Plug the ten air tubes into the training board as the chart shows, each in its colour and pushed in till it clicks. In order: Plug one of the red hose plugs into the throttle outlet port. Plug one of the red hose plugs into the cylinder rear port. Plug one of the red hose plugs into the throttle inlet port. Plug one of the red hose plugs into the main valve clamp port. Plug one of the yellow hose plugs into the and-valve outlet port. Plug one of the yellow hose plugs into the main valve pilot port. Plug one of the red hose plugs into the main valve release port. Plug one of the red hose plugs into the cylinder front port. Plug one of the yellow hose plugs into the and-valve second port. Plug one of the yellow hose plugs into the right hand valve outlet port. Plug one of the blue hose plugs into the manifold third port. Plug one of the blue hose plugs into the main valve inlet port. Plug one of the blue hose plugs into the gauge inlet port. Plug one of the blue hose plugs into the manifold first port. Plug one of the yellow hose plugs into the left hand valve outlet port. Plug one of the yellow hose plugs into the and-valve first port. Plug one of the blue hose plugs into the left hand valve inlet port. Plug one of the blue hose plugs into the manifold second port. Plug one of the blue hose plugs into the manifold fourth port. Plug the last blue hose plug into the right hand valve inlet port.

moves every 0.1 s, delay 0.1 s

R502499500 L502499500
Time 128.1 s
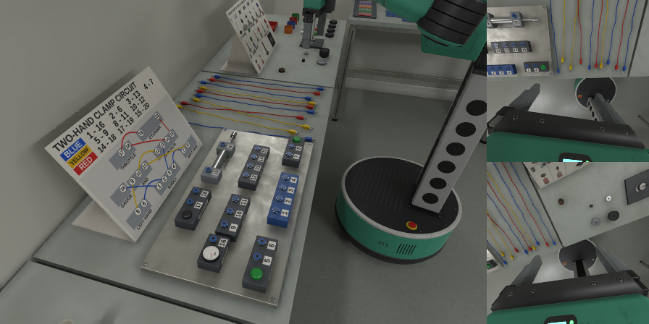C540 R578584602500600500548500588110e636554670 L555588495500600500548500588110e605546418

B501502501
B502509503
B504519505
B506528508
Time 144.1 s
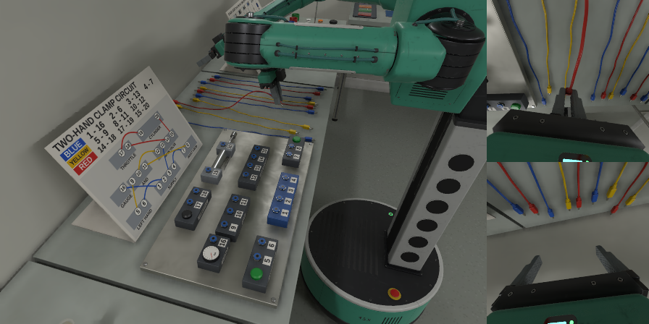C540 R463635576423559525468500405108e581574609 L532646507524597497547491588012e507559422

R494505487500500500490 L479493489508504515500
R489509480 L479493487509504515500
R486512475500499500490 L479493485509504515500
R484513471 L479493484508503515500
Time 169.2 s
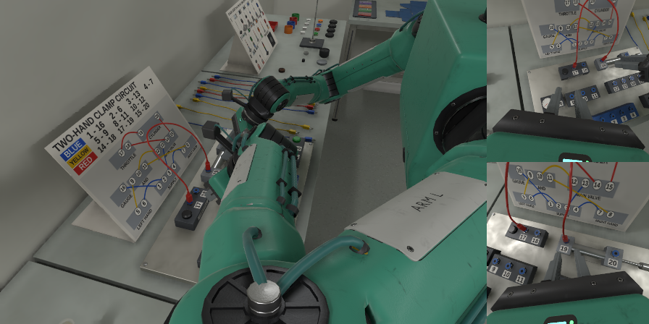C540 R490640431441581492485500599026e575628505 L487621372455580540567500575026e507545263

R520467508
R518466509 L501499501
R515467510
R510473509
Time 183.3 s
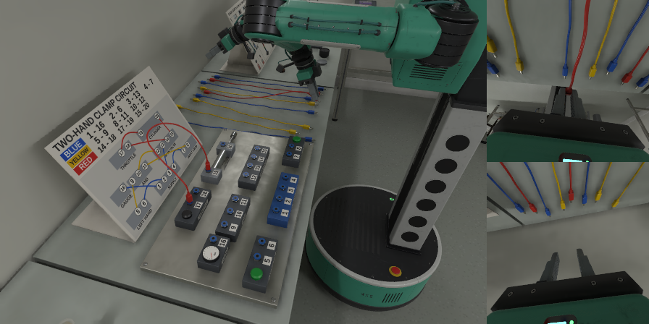C540 R468631569423559523472500404039e570552610 L570652523533594489538498593012e517555455

R499531490500500500504 L498496486505502516500
R499532490e489523485 L497497486505502516500e505472504
R499533489 L496498485505502515500e505475503
R499527490 L497498487505502512500e504482502
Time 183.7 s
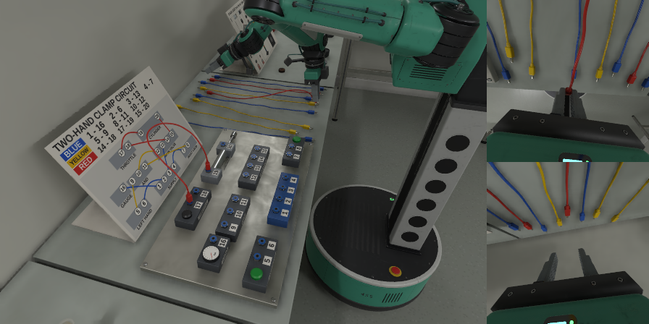C540 R467645565423559523472500404043e566562605 L569651517511599496541499591012e519543456

R500519493 L498499490504501509500e503489500
R500509496 L499499495
R501502499500500501505 L500499498
hold
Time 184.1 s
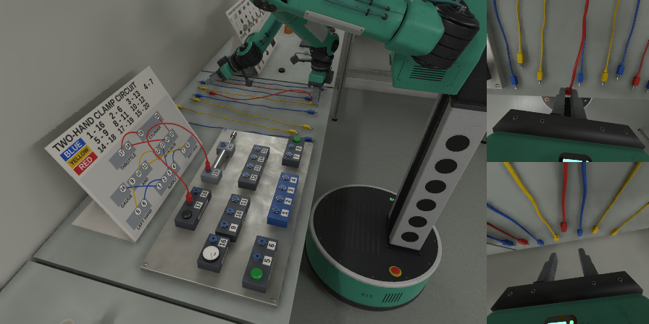C540 R467653562422559523472500404043e564566603 L568650514500600500542499591012e520540456

R502499500500500500497
R501499499
hold
hold
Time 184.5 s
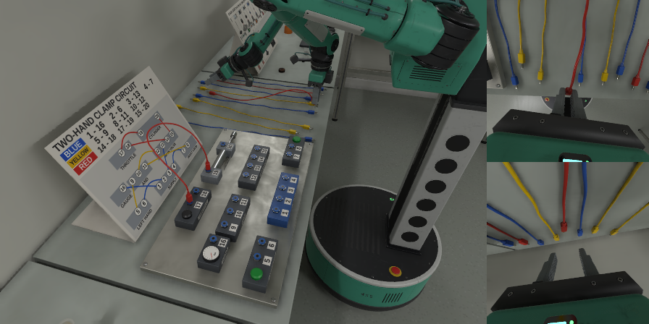C540 R467652562422559523472500404045e564566603 L568650514500600500542500591012e520540456

hold
R502502499500503500478
R503505499500506500500
R504509498500508500500
R504511498500509500500
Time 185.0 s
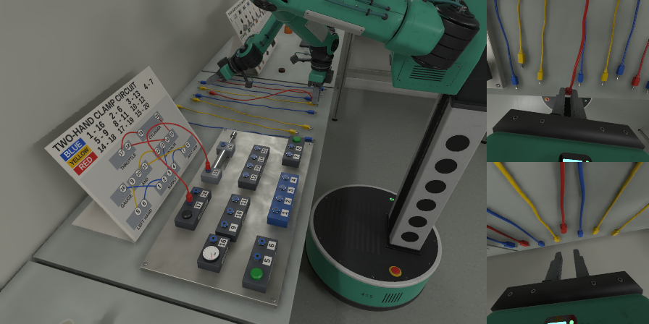C540 R467654562424559527466500406023e563569601 L568650514500600500542500591012e520540456

R503513498500508500500
R503514499500506500500
R502514499
R502513500
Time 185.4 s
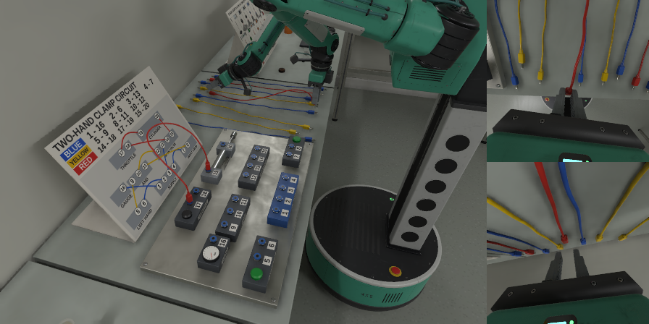C540 R468660562427559535457500410023e562574597 L568650514500600500542500591012e520540456

R501511500
R500509500
R501506499
R502504500
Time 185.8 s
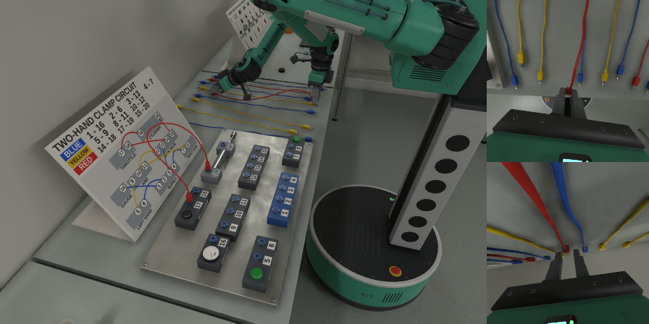C540 R468665562427559535457500410023e562577596 L568650514500600500542500591012e520540456

R501501500
hold
hold
hold
R501499500500500500477
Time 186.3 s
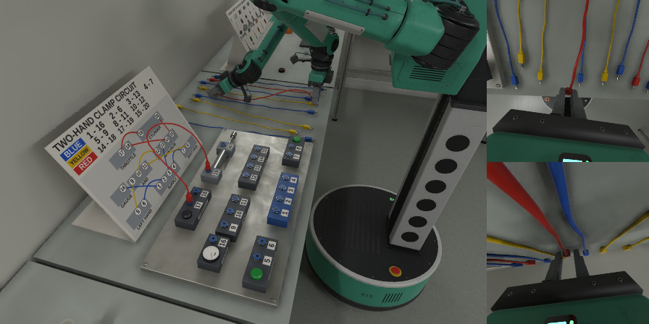C540 R468666562427559535457500410023e562578596 L568650514500600500542500591012e520540456

hold
hold
hold
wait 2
R504490498500501500500e499493499
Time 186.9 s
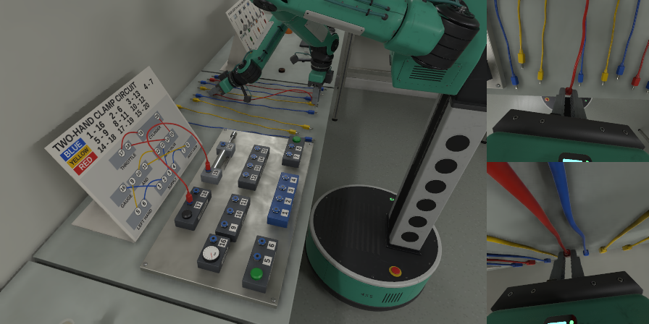C540 R468666562427559535457500410012e562578596 L568650514500600500542500591012e520540456

R508480497498503500500e500486503
R513470497495505501500e503482511
R517470497493507501500e505484514 L501500499500500501500
R518473497490510502500e506488514 L497498499501500502500
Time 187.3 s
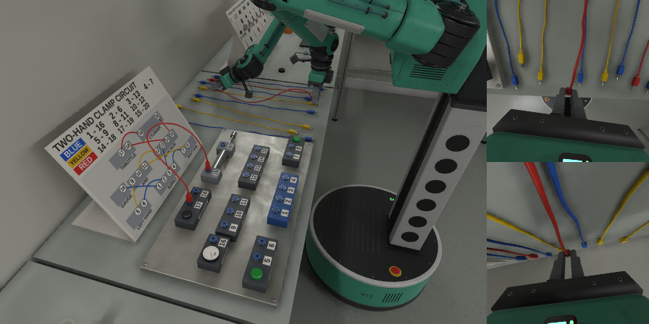C540 R472657561428560535453495412012e563571600 L568651514500600500542500591012e520540456

R517478497488512502500e506493512 L492497499501500502500
R518484498487513502500e506497511 L487496498502500503500
R517486500487513502500 L483495497502500505500
R517488501487513502500 L481494496502501506500
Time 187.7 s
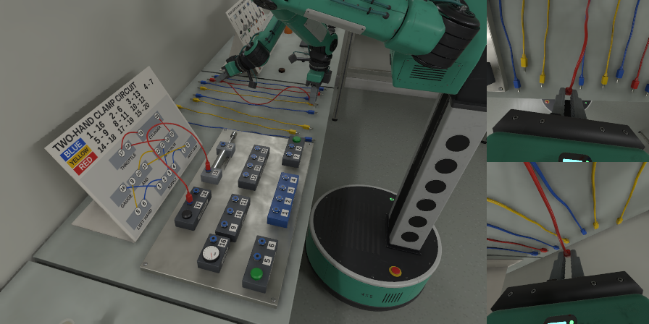C540 R479649560433564536439479424012e566568605 L564649513497600502542499591012e520537453

R517489502487513502500 L480494496502501506500
R517490502487512502500 L480494497503500506500
R517490502487512502500 L481494497503500505500
R516491503487513502500 L481494496502500505500
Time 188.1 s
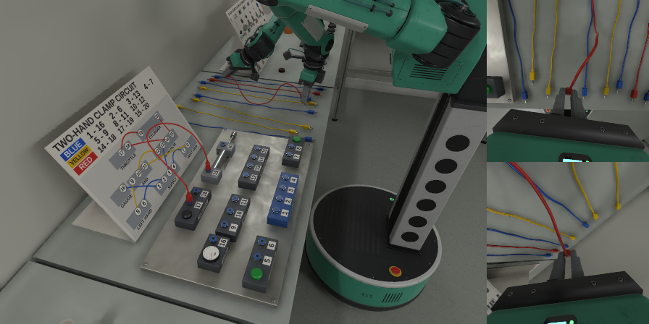C540 R486645561437569535427464441012e570569612 L555647512488599506542500591012e520535448

R515491503487513502500 L481494496502500506500
R515492503487513502500 L482493496503500506500
R515492503487513502500 L482492497503500506500
R515494502487513502500 L482493497502500505500
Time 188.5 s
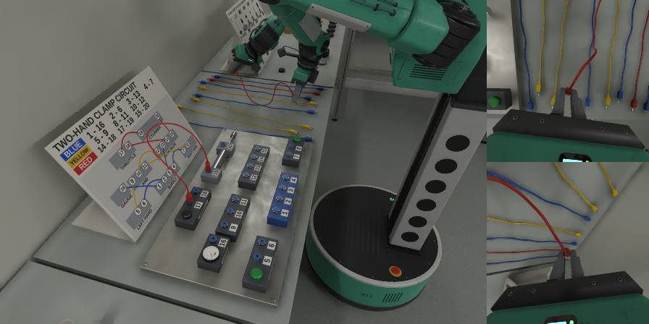C540 R492642562442574533420453464012e574571617 L547645510481598510543499590012e520532443

R515495501487513502500 L482494496502501505500e499502484
R515495501487513502500 L482494496503501505500e497509478
R515494500487512502500 L481493496503500506500e498508479
R514494499487512502500e510504510 L481493496503500506500e500502484
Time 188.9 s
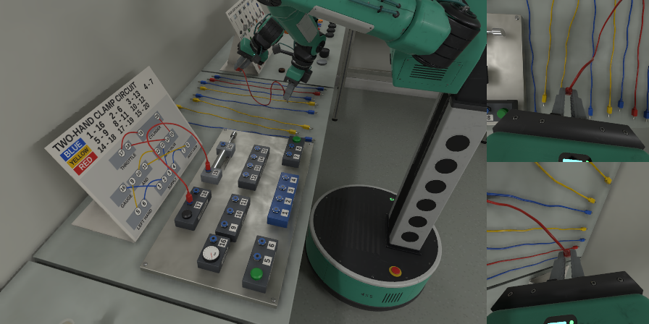C540 R498640563445579529417446489012e579574622 L539642509474596513544499590012e520534435

R514495500487513502500e510504509 L481493496502500506500e500499486
R514494500487513502500 L481493497502500505500e499506482
R514495500487513502500 L481493497502500505500e498513478
R514495499487512502500 L482493497503500506500e498510481
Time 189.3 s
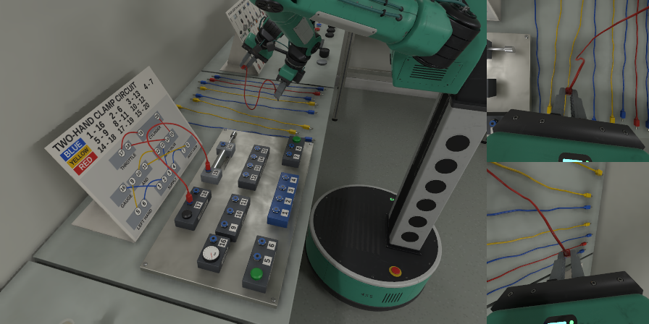C540 R504638563448582524419444515012e583576627 L531640508467593516544500590012e520536427

R514495499487513502500 L482493497503500506500
R514495499487513502500 L482493497503501506500
R514496500487513502500 L481493497502501505500
R514495499487512502500 L481493497502500505500e501507484
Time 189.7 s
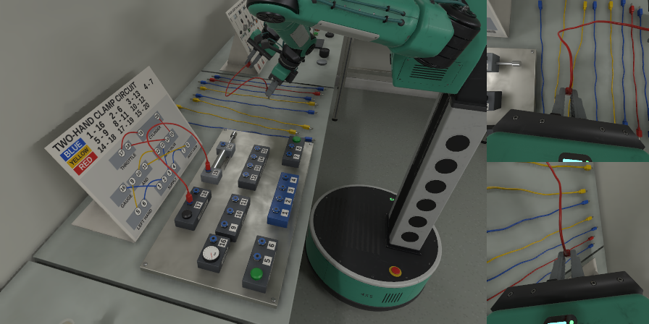C540 R509636563449584517425447540012e589579631 L523637507460589520544500590012e520536422

R514496499487512502500 L481493497503500505500e500514481
R513496499487512502500 L482493496503500506500e500512481
R513495499487513502500 L482492495503500506500
R513496499487513502500 L482493496502500506500
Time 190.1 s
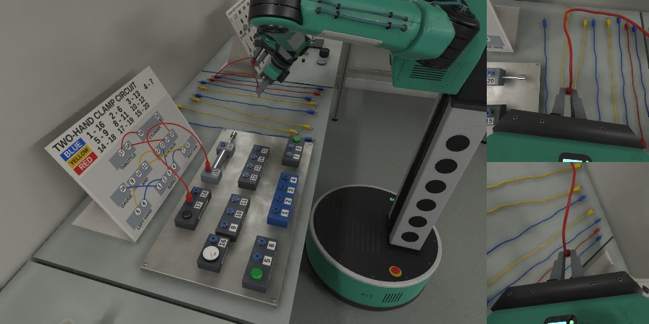C540 R514634563449585510436454562012e595582635 L514634505453585523544500590012e520540414

R512496500487513503500 L482493497502500505500
R512496500487512502500 L485495497502500504500
R513496500487512502500 L489496498502500503500
R513496498486513502500e515506507 L495497499501500502500
